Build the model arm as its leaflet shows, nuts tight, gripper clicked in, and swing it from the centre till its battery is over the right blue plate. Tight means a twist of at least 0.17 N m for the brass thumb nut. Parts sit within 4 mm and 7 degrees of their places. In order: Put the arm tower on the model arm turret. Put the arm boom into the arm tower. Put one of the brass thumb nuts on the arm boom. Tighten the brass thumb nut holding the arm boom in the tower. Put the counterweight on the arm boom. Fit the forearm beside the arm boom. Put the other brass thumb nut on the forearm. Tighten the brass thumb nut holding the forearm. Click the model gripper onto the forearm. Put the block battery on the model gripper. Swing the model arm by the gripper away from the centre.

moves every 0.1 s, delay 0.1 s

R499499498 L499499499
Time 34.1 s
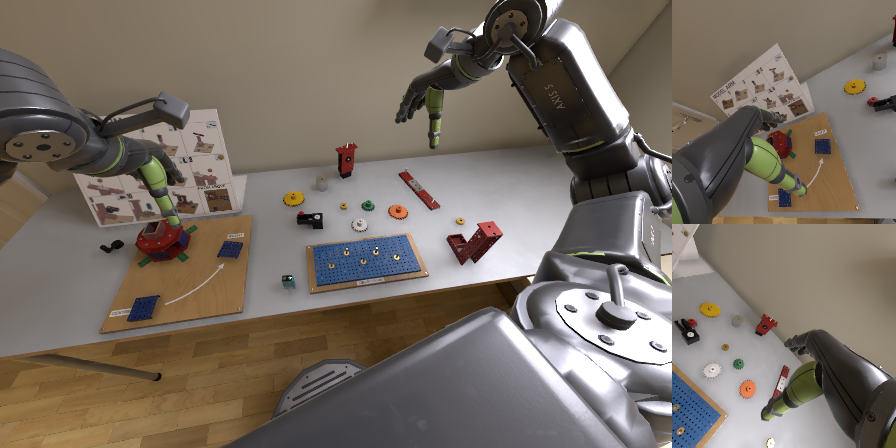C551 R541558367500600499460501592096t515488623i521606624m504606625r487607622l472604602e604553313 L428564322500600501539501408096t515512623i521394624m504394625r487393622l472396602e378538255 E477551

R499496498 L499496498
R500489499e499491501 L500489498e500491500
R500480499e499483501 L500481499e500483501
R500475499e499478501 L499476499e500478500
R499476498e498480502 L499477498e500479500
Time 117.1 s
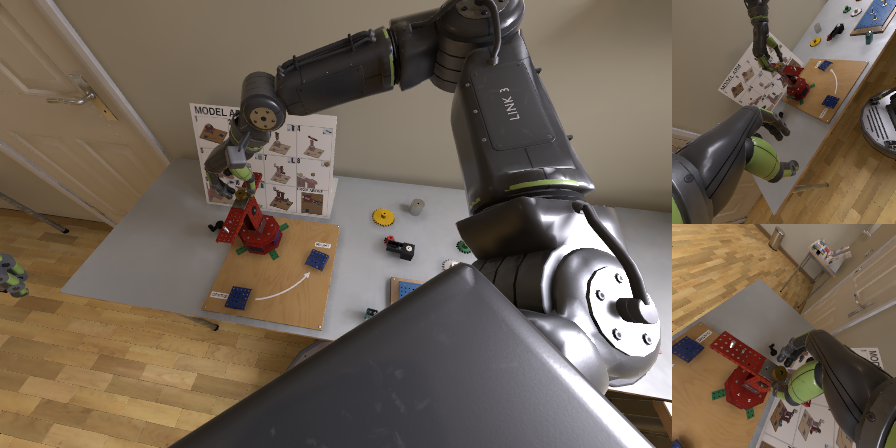C555 R444590338500600499400500504030t516524624i524569625m507569625r490540566l479540559e542522340 L382572272500600501442501418040t515481625i523426625m506425626r490460566l479461560e374545183 E470555

R502500499501464500500
R502499500500459500500
R501499500500453500500e470526501
R501500499500448500500
R501500498501445500500e449512491
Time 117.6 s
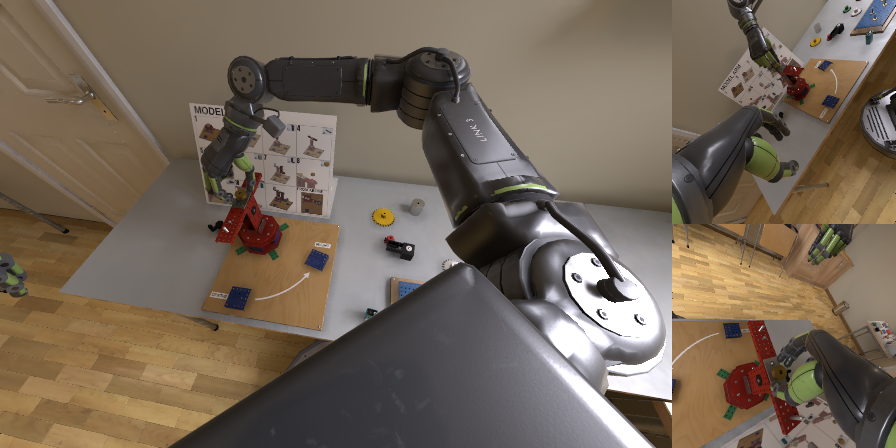C555 R444590338500600499426500433030t516524624i524569625m507569625r490540566l478539559e535538343 L382572272500600501442501418040t515481625i523426625m506425626r490460566l479461560e374545183 E470555

R502500499501444500500
R502500500501443500500
R502501499501450499500
R502500499501471499500
hold
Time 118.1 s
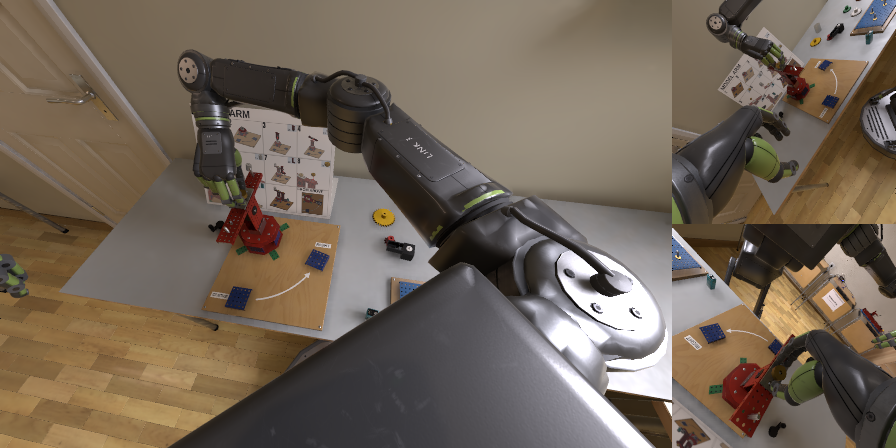C555 R445591338499600498513499401030t516524624i524569625m507569625r490540566l478539559e507543335 L382572272500600501442501418040t515481625i523426625m506425626r490460566l479461560e375546183 E470555

hold
hold
hold
R500500499t499502500i500498500m500498500
R501500500t499504500i500496500m500495500e497497498
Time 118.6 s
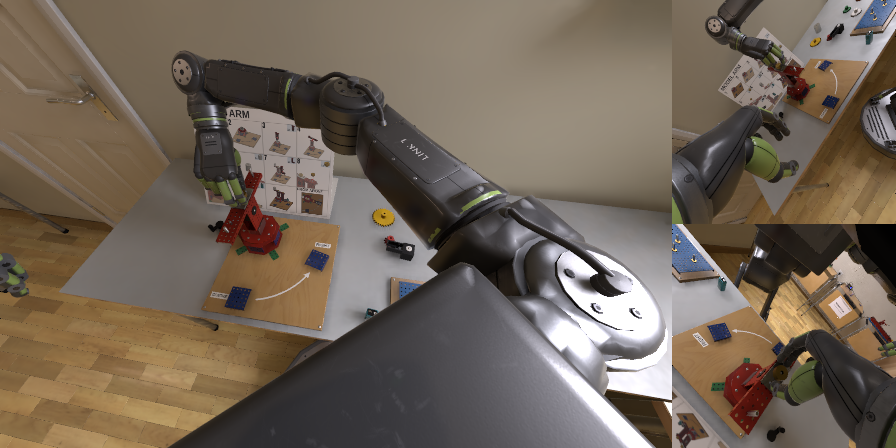C555 R445591338500600499516499401030t515524624i524569625m507569625r490540566l478539559e505543333 L382572272500600501442501418040t515481625i523426625m506425626r490460566l479461560e374546183 E470555

R502500500501502500500t500504500i500496500
R502500500501505500500t500504500i500496500m500495500
R502500500500512500500t500504500i500496500
R502499500500521500500t500499500i500501500m499500500
R502499499500535500500t502514496i499495498m499494497r500500499l500500499e536499516
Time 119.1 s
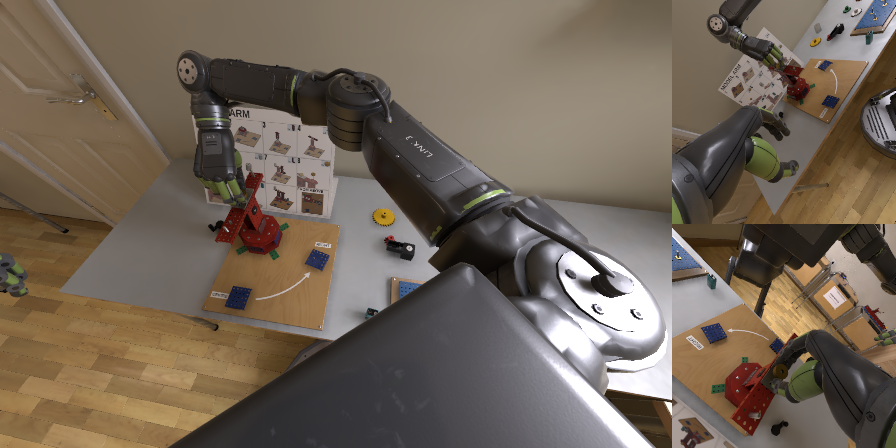C555 R445591338501600500503500400020t514528624i524564625m507563625r490540566l478539559e507542335 L382572272500600501442501418040t515481625i523426625m506425626r490460566l479461560e375546183 E470555

R502499499500547501500t503523492i498490496m499489495r500500497l501500497
R502499499500551501500t505529489i498486495m500487494e552496516
R502499498499550501500t508531487i498485495m500487494r500500497l501501497
R501499498499546501500t507528489r500500497l501501498e541486505
R501499499499541501500t506518494i498486496m499494498l501501498
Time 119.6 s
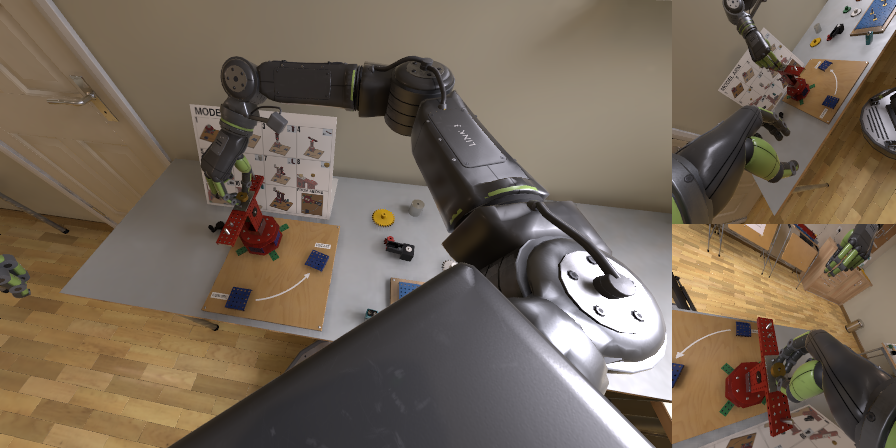C555 R445592338501600500426501433010t511535622i525564625m506557622r490540562l479540556e531541343 L382573272500600501442501418040t515481625i523426625m506425626r490460566l479461560e374545183 E470555

R501499498499535501500t505513496i497488497m499496499r500500497l500500498
R501499498500530501500t505512497i497491498m500498500l500500498
R501500498500527500500t505509498i498493498m501500500r500501497l500500498e507476496
R501500498500526500500t505506499i499495499m501501501l500501498
R501500498500524500500t505504499i499496499m500503501r500501498
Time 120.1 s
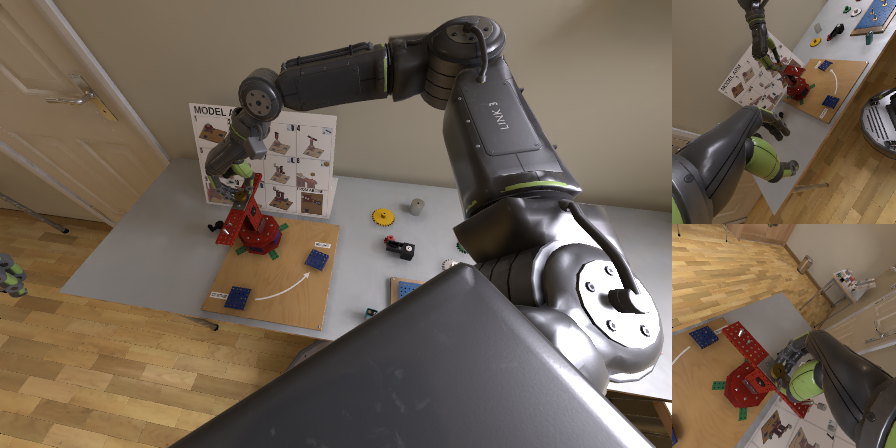C555 R444591338501600499401501487012t511533623i524563625m506557623r490541558l479540553e542529342 L382572272500600501442501418040t515481625i523426625m506425626r490460566l479461560e374546183 E470555

R501500498500524500500t504502500i499497499r499501499l500501499e494474492
R500500498500525500500t504501500m500503501r499501500l500500501
R500500499501527500500t504504499m500501500r500501501
R501501499501530500500t504508498i499496499m500498500r500501500
R501500499501534500500t505511497i499495499m500496499l500501499e480482490
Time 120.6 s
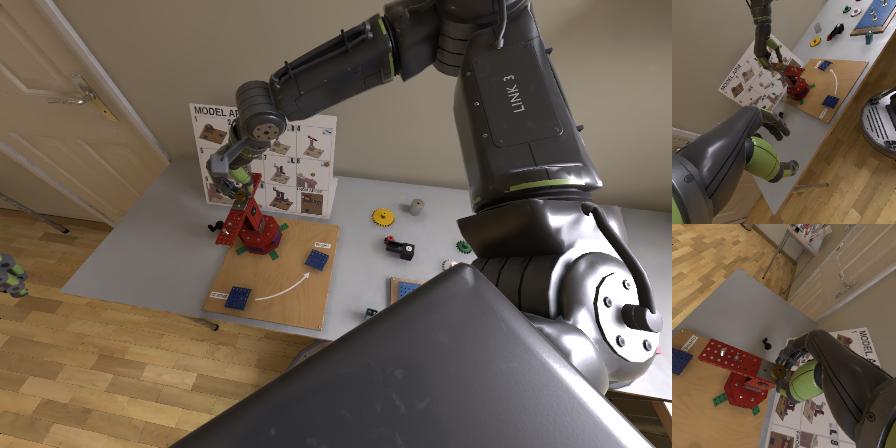C555 R445591338500600499406501535016t511531623i524563625m506560624r490542558l478541553e539516338 L382572272500600501442501418040t515481625i523426625m506425626r490460566l479461560e374546183 E470555

R501500499500540500500t505514496i499493498m500495498r500501499
R501500499500546499500t504513497r500501499e464488487
R501501500501550499500t506512497i499495498m499495498
R501501500501553499500t508512497i499497499r500500499e458512494
R502500500500554499500t508511497m499493497e459523497
